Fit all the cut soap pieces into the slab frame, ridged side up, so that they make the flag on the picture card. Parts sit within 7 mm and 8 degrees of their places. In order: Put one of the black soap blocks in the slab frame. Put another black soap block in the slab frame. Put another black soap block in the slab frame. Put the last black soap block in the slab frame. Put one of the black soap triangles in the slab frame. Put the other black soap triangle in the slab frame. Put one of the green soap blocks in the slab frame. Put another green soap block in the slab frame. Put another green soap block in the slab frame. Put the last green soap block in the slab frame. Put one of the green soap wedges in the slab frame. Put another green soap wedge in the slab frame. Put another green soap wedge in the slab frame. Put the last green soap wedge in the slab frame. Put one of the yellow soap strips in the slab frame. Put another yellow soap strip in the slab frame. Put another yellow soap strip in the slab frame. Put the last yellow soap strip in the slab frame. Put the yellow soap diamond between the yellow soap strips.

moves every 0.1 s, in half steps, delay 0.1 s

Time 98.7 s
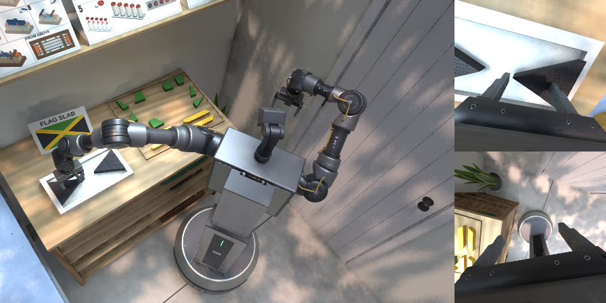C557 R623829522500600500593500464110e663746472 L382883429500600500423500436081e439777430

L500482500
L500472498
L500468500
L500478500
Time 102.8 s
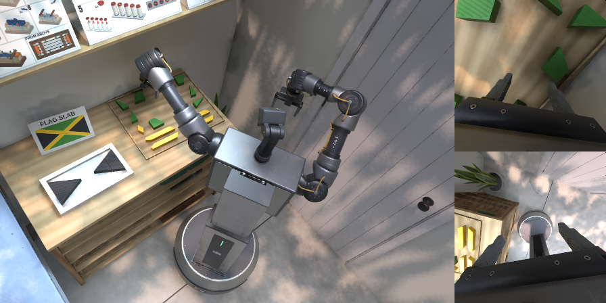C557 R623829522500600500593500464110e663746472 L457877571499600499419500559072e464769518

L565500587502526498500
L567498586502526498500
L570498584500526500500
L574502581500526500500
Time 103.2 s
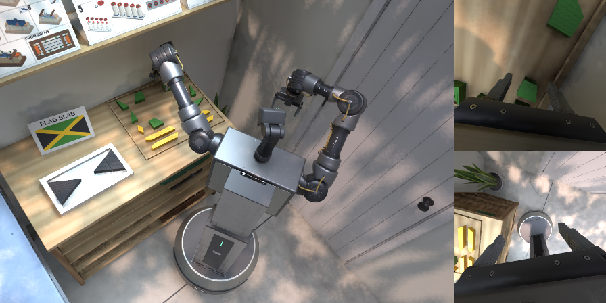C557 R622829522500600500593500464110e663746472 L469877586500600500430500571072e473772528

L575506577500526500500
L572510570502524498500
L564512559502520500500
L550512544502516500500
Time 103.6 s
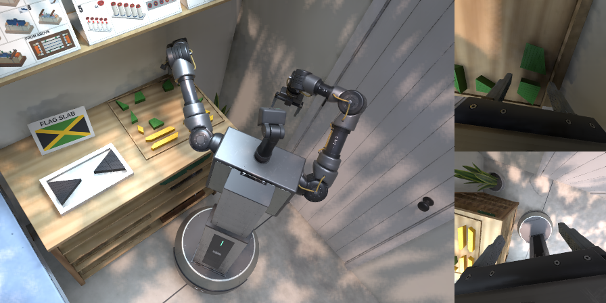C557 R623829522500600500593500464110e663746472 L485879602500600499445500583072e491780541

L539512533502512500500
L525508520502508498500
hold
L502500502500500500500
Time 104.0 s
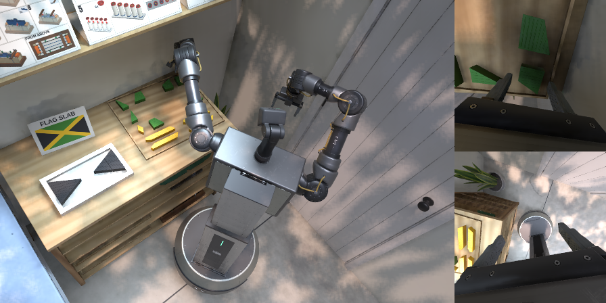C557 R623829522500600500593500464110e663746472 L491881607500600500450500587072e496783544

hold
hold
L500508500
L500516500
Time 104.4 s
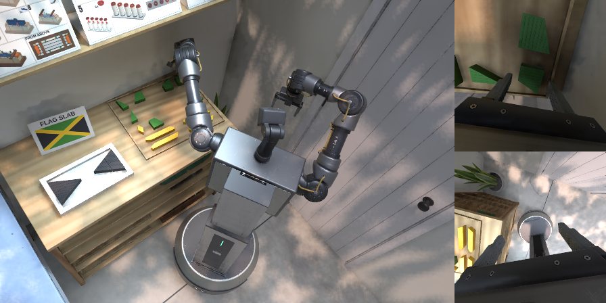C557 R623829522500600500593500464110e663746472 L491881607500600500450500587072e497783544

L500526500
L500528502
L500524502
L500516500
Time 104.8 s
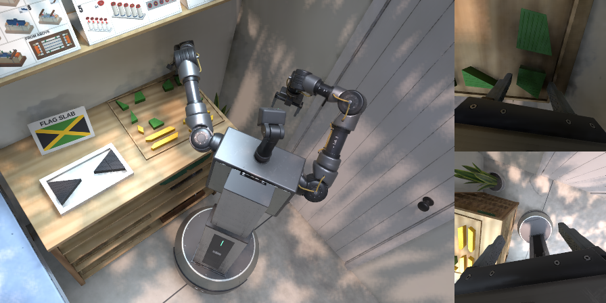C557 R623829522500600500593500464110e663746472 L491886607500600500450500586072e496786545

L500510498
L500504500
hold
L500500500
